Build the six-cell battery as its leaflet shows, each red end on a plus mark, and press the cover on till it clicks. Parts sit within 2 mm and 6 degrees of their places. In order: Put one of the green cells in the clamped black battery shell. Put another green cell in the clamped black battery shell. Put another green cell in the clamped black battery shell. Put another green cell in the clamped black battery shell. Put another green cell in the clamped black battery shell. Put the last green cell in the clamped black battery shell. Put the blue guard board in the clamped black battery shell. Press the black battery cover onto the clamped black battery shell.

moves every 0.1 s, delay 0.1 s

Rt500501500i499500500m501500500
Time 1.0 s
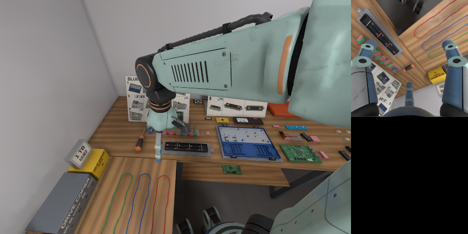C544 R491593317500600499407500464142t500418647i571541647m429541647e550509257

R499500505500501500500t500512500i490494500m510494500
R497501513500502500500t500505502i494496503m506496503
R494504527500503500500t500503499i497498499m503498499
R491508541500506500500t500508499i492496499m508496499
R489514549500508500500t500508499i493497498m507497498
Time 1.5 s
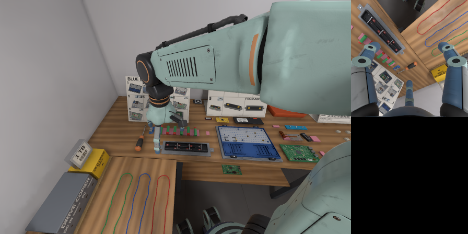C544 R489595326500600499405500468132t500425647i564536648m436536648e546509261

R488520552501509500500t500509499i492496499m508496499
R488525552501510500500t500507500i491495500m509495500
R489529551501511500500t500506500i490494500m510494500
R490533548501510500500t500506500i490494500m510494500
R490536546502510501500t500507500i490494500m510494500
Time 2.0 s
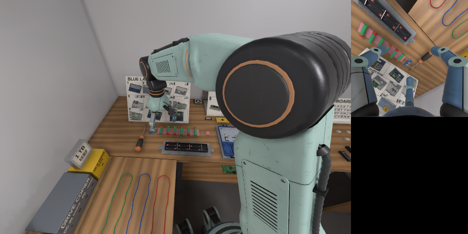C544 R483607353501600498401501486100t500439647i549529647m451529647e531519282

R490539542502510501500t500507500i490494500m510494500
R491543539501510500500t500508500i490494500m510494500
R492546534501508500500t500508500i490494500m510494500
R493548528502507501500t500508500i490494500m510494500
R495546521502505501500t500511500i489494500m511494500
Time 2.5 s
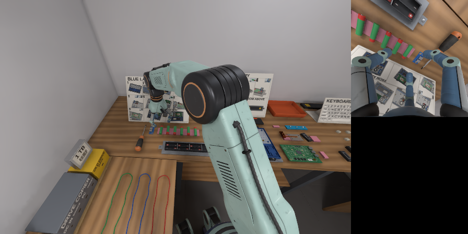C544 R478630374501600499400501503070t500451647i534520647m466520647e520536303

R496539513t500512500i495497500m505497500
R498529506t500512500i495497500m505497500
R499519502t500512500i497498500m503498500
R500510500t500503499i494496498m506496498
Rt500507497i487492495m513492495
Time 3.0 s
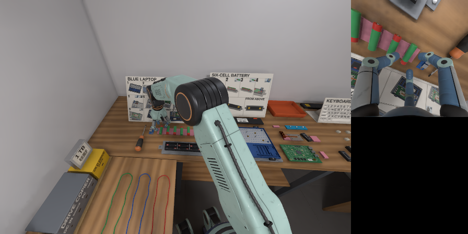C544 R477647379500600500400500506044t500469647i525515647m475515647e516546311

R500500500500500500500t500503499i496498499m504498499
Rt500509498i493496497m507496497
Rt500500502i507504503m493504503
hold
hold
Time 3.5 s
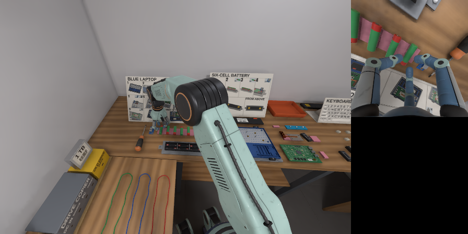C544 R477648379500600500400500506031t500474646i519511645m481511645e516547311

R499503500
R499506499
R499508499
R499509500
R499510500
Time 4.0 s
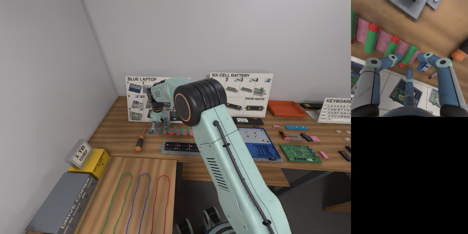C544 R476650379500600500400500506040t500472647i524514647m476514647e516547312

R500510500
R500507500
R500504500
R500502500
hold
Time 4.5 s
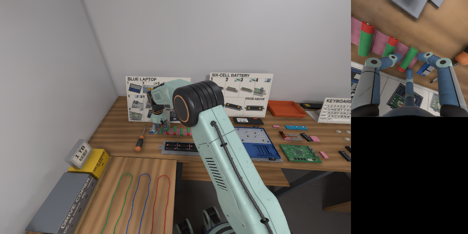C544 R476654379500600500400500506040t500472647i524514647m476514647e515549313

Rt500506500i494497500m506497500
Rt500512500i489494500m511494500
Rt500503499i497498499m503498499
Rt500507497i491495496m509495496
Rt500512494i486492492m514492492
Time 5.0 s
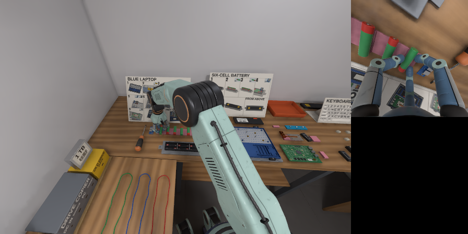C544 R476654379500600500400500506026t500478647i517510646m483510646e515549313

Rt500516493i482489489m518489489
Ri486491491
Rt500515493i490490493m510490493
hold
hold
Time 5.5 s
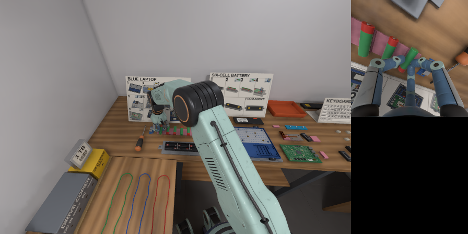C544 R476654379500600500400500506011t500481645i506508642m494508642e515549313

R501494498500497500500
R503487495500492500500
R507482488500480500500
R512481480500468500500
R516484475500462500500
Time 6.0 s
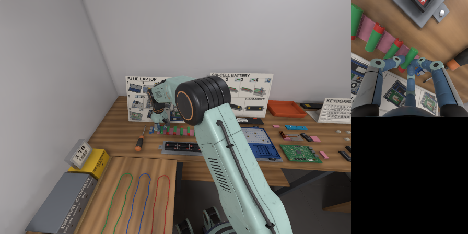C544 R479648375500600500401500484011t500481645i506508642m494508642e517545310

R517489472500460499500
R518493470500459499500
R518496469500459499500
R519499469500459499500
R518501472499460499500
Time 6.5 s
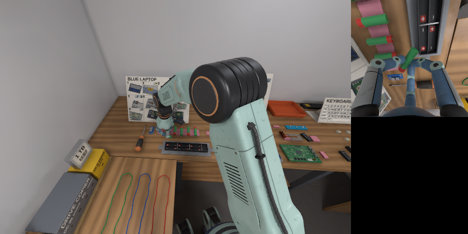C544 R488644359500600501441501419011t500481645i506508642m494508642e524531299

R515503477499464500500
R511505481500469500500
R507506488500479499500
R504506494499489499500
R502504498499495500500
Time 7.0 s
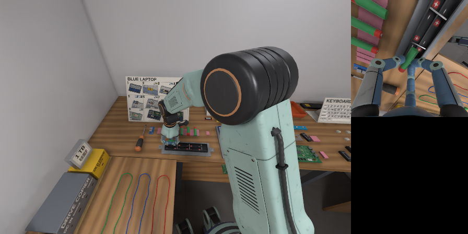C544 R495646349500600500492500400011t500481645i506508642m494508642e528525293

R500501499
hold
R500500500
hold
hold
hold
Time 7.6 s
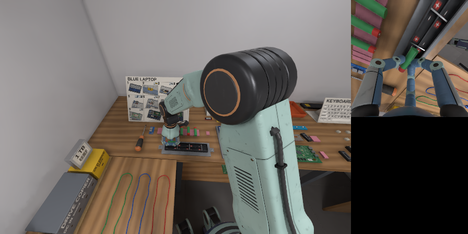C544 R495647349500600500494500400011t500481645i506508642m494508642e528525293

R500501501500501501500
R501503502501501502500
R501505502
R500506501500501501500
R500505500
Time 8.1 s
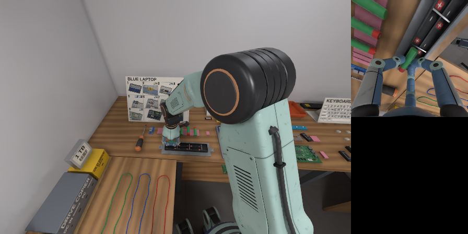C544 R495648349498600500493500400011t500481645i506508642m494508642e528526294

R500503500i492492494m508491494
Rt500509496i497495497m503495497
Rt500499499i509501502m492501502
Rt500492501i516506504m484506504
Rt500491501i518506504m482506504
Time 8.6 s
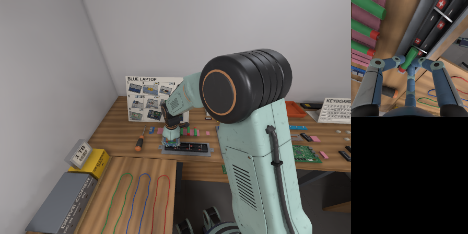C544 R495650349497600500492500400015t500481645i510509643m491509643e528526294

Ri512505503m488505503
Ri505501501m495501501
hold
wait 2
R499495501500503500500
R499490504500509500500
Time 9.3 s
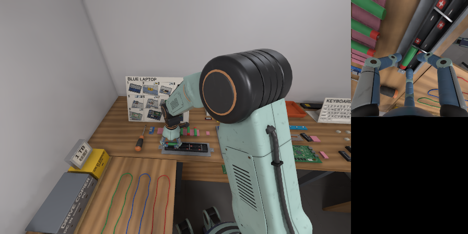C544 R495650349497600500492500400040t500472646i524514646m476514647e528526294

R497488512500520500500
R495488519500531500500
R493491525499538500500
R492495527499540499500
R492499528500539499500
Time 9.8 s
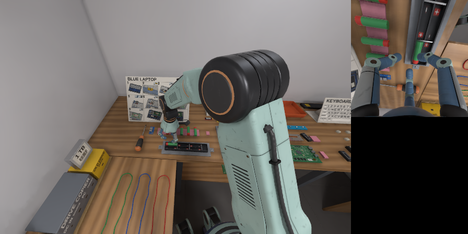C544 R493644357498600501450500413040t500472646i524514646m476514647e527527296

R492502529500540500500
R493504529500540500500
R493506528499539500500
R494508523499536500500
R495508518500530500500
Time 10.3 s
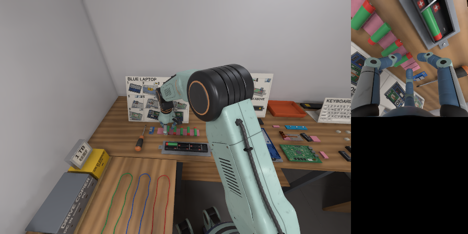C544 R489645373500600500404500471040t500472646i524514646m476514647e523537306

R497507511501520500500
R498507505501511500500
R499504502500505501500
hold
hold
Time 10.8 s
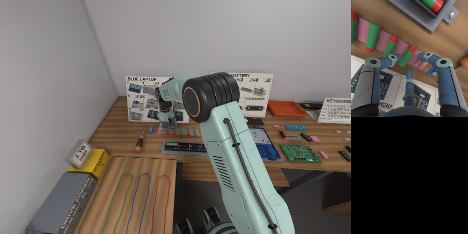C544 R487649378500600500400500505040t500472646i524514646m476514647e521543311

hold
hold
R500503501
R500507501
R501510500
R501511500500501500500
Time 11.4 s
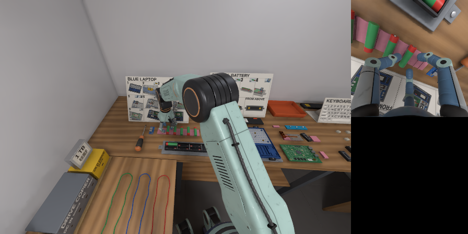C544 R487650379500600500400500505040t500472646i524514646m476514647e521544311

R500509500
R500506500
R500503500
hold
Rt500505500i495497500m505497500
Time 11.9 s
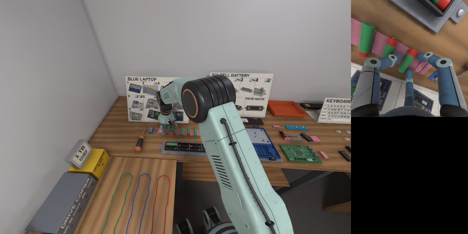C544 R487654378500600500400500506040t500472646i524514646m476514647e520545312

Rt500511500i490494500m510494500
Rt500511500i490494500m510494500
Rt500503499i496498498m504498498
Rt500506496i493496495m508495495
Rt500512493i487491491m513491491
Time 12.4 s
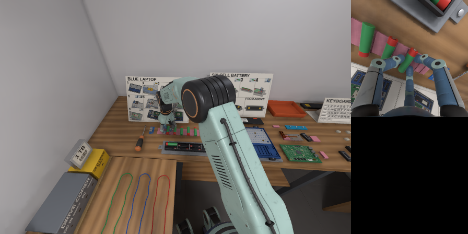C544 R487654379500600500400500506023t500479647i516510647m484510647e520545312

Rt500514493i484490490m516490490
Rt500515493m513490492
Ri491491494
hold
hold
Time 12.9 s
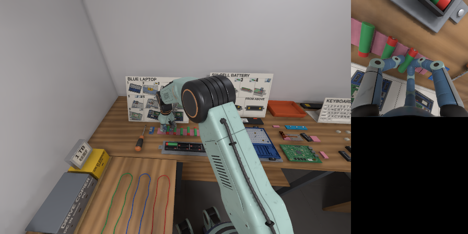C544 R487654378500600500400500506011t500480645i506508641m494508642e520545312

R501493499500503500500
R504486496500508500500
R510482489500520500500
R516482483500532500500
R521484478500538500500
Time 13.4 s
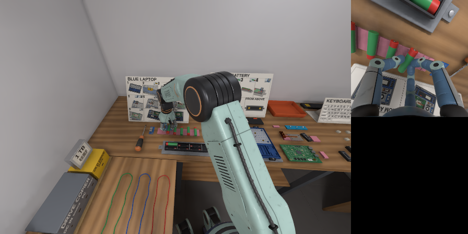C544 R489649376500600500402500521011t500480645i506508642m494508642e522541309

R524489475500540500500
R525493474499541500500
R525495473499541500500
R525498473499541500500
R524501475499540500500
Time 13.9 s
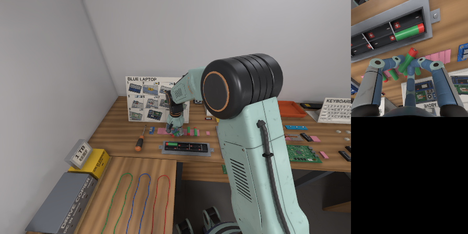C544 R502644363500600501444499583011t500480645i506508642m494508642e530528298

R520504479499537499500
R516505484500531499500
R510506490500521500500
R505506494500512500500
hold
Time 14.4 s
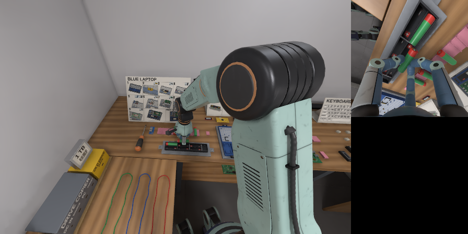C544 R512646353500600500502500600011t500480645i506508642m494508642e534523293

R500501500499501500500
hold
hold
hold
R500502498500500499500
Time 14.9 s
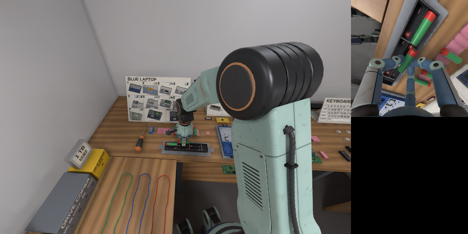C544 R513647352500600500506500600011t500480645i506508642m494508642e534524293

R500504498
R500505498500500499500
R500506499
R500505499
R500504500i492492494m508492494
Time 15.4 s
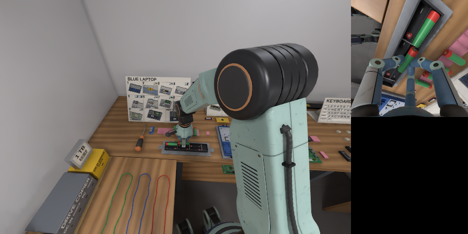C544 R513649351502600500507500600011t500480645i506508642m494508642e533524294

Rt500510496i498495498m502495498
R500500500t500500499i509501502m491501502
Rt500493501i516506504m483506504
Rt500492501i518506504m482506504
Ri512505503m488505503
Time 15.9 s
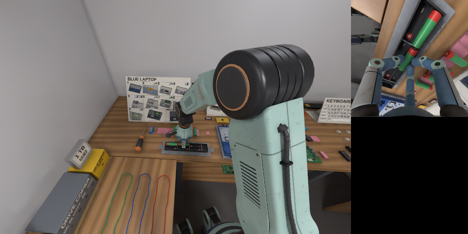C544 R513650351502600500506500600020t500479645i513509644m487509644e533525295

hold
Ri502501501m499501501
hold
hold
R499495502500496499500i499500500
R498489504500490499500
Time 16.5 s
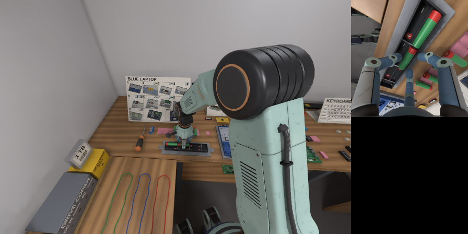C544 R513650351502600500506500600041t500472646i525514647m476514647e533525294

R494487510500479500500
R491488517500469501500
R488492522500463501500
R487496525500460500500
R486499526500459500500
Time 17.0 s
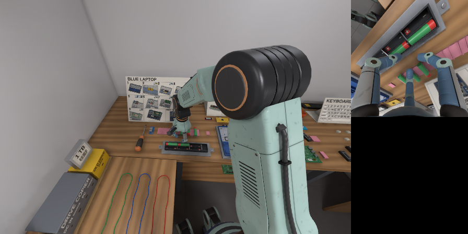C544 R509644358501600500462500593040t500472646i524514647m476514647e532526296

R486501527500459500500
R487503527500459500500
R487506525500460500500
R489507521500464501500
R491508516500469501500
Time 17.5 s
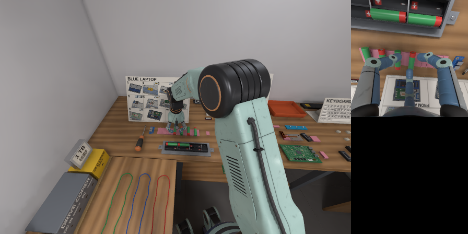C544 R501645373501600500408501540040t500472646i524514647m476514647e528534305

R494508511500479500500
R497507505500489500500
R499504502501496500500
R500501500501499500500
R500499500
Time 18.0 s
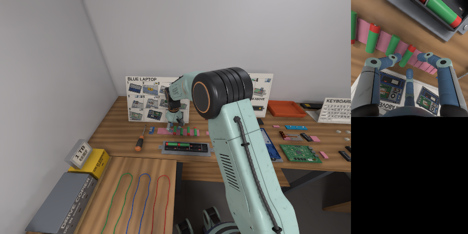C544 R498649378500600500400500506040t500472646i524514647m476514647e526539310

hold
hold
hold
R500504500
R500507500
R500510500
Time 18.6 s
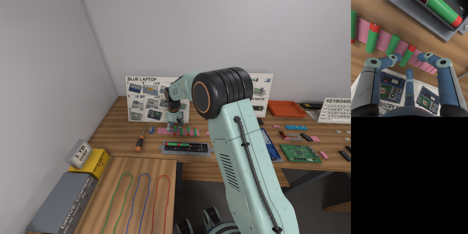C544 R498649378500600500400500506040t500472646i524514647m476514647e526539310

R501511500
R501509500
R500505500
R500502500
R500501500
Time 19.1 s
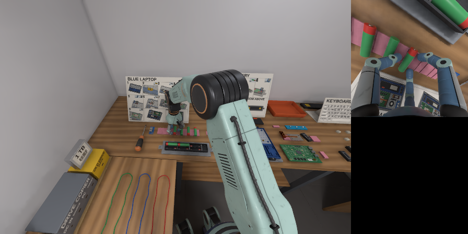C544 R498654378500600500400500506040t500472646i524514647m476514647e525541311

Rt500506500i495497500m506496500
Rt500512500i490494500m511493500
Rt500509500i492495500m508495499
Rt500505498i493496497m507496496
Rt500509495i488493493m512492492
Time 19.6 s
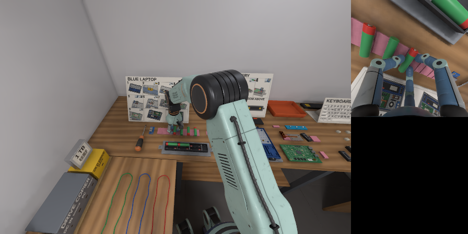C544 R499654378500600500400500506024t500480647i517510647m483510647e525541311

Rt500515492i482489489m518489489
hold
Rt500515493m512490493
Rm509490493
hold
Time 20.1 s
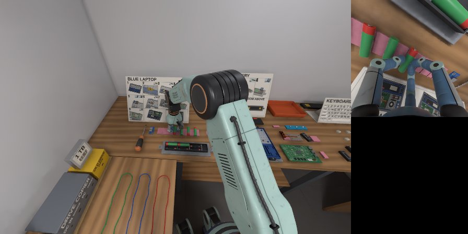C544 R498654378500600500400500506011t500481646i506508642m494508642e525541311

Ri491490493
R500499500
R501494499500503500500
R504487496500508500500
R512483489500520500500
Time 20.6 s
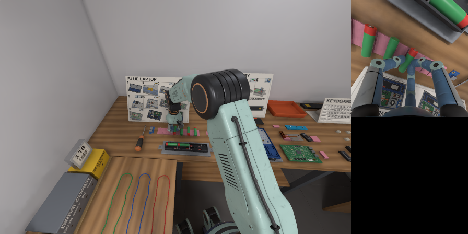C544 R499652377500600500400500510011t500481646i506508642m494509642e526541311

R520482482500532500500
R527484476500538500500
R529489473499540500500
R530493472499541501500
R531496473500540500500
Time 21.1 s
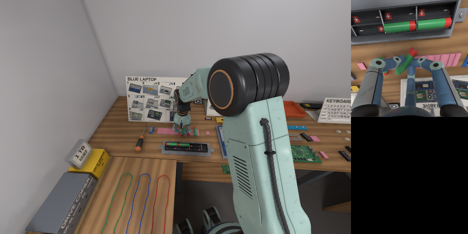C544 R512644366500600500426500568011t500481646i506508642m494509642e532530301

R531499473500541500500
R529501473499541500500
R525503478499536500500
R520506483499531500500
R512507489499521499500
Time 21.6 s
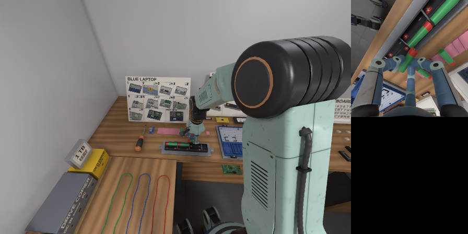C544 R527645353500600500490499600010t500481646i506508642m494509642e539521291

R506506494499511499500
R502503498500504500500
hold
hold
hold
hold
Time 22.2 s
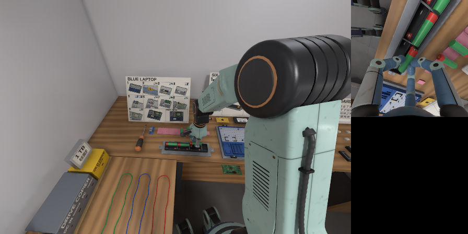C544 R530647350500600500506500600010t500481646i506508642m494509642e540521291

R500502500500500499500
R501504500500501498500
R500505500
R500506500
R500505500
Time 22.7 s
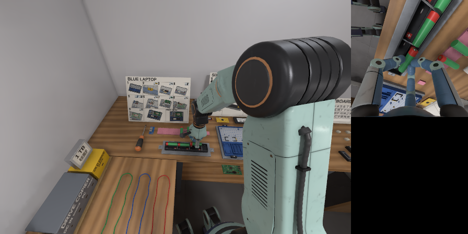C544 R530649350502600500507500600010t500481646i506508642m494509642e540522292

R500503500i491491493m509491493
Rt500509496i497495497m503494497
Rt500499499i508501502m492501502
Rt500492501i516506504m483506504
Rt500491501i517506504m482506504
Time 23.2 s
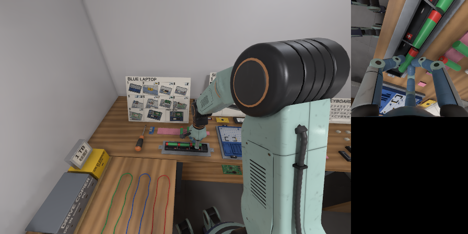C544 R530650350502600500507500600014t500481645i510509643m491509643e539522293

Ri512504502m487504502
Ri508503502m494501501
Ri503500500m498500500
Ri501500500
Ri499500500
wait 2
R499495502500496500500
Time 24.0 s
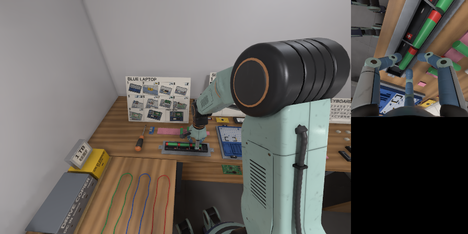C544 R530650350502600500507500600040t500472647i524514647m476514646e539522293

R497489504500491500500
R492487511500479500500
R487488518500468500500
R483492523500462500500
R480496525500460500500
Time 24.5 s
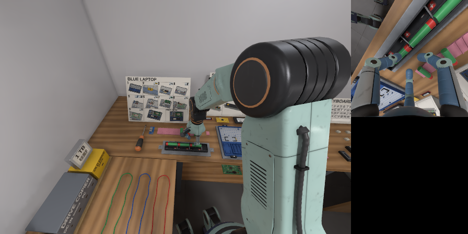C544 R526645355502600501477500597040t500472647i524514647m476514646e539522292

R479499527500459500500
R479501527500459500500
R480504527500459501500
R481506526499460501500
R484507522500463500500
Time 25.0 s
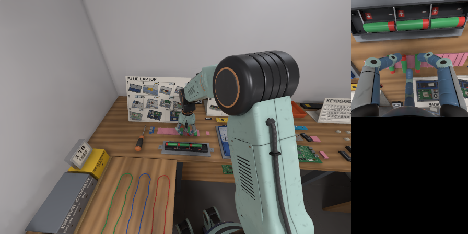C544 R515644369500600501416500554040t500472647i524514647m476514646e534529301

R487508517500469500500
R491508510500478500500
R496507505501488500500
R499504502
R500501500500499500500
